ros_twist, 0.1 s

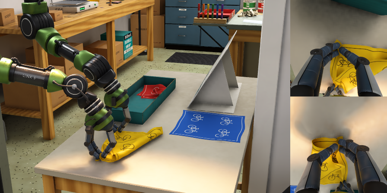R 480 -83 17, -1 0 -100, -99 -12 1, 0, tips 0 -10 145, 12 8 146, -12 6 147. L 452 116 18, -1 0 -100, 99 13 -1, 0, tips 0 9 146, 12 -5 147, -12 -5 147. Base. Camera 1006 -1127 621, -32 89 -34, 94 33 -1

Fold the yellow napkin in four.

right_twist: {linear: {x: 0.000, y: 0.000, z: 0.000}, angular: {x: 0.00, y: 0.00, z: 0.00}}
right_gripper: {position: 0.000}
right_thumb: {thumb_x: 0.000, thumb_y: 0.016, thumb_z: 0.001}
right_index: {index_x: 0.000, index_y: -0.019, index_z: 0.001}
right_middle: {middle_x: 0.000, middle_y: 0.000, middle_z: 0.000}
left_twist: {linear: {x: 0.000, y: 0.000, z: 0.000}, angular: {x: 0.00, y: 0.00, z: 0.00}}
left_gripper: {position: 0.000}
left_thumb: {thumb_x: 0.000, thumb_y: 0.000, thumb_z: 0.000}
left_index: {index_x: 0.000, index_y: 0.000, index_z: 0.000}
left_middle: {middle_x: 0.000, middle_y: -0.014, middle_z: -0.007}
cmd_vel: {linear: {x: 0.000, y: 0.000}, angular: {z: 0.00}}
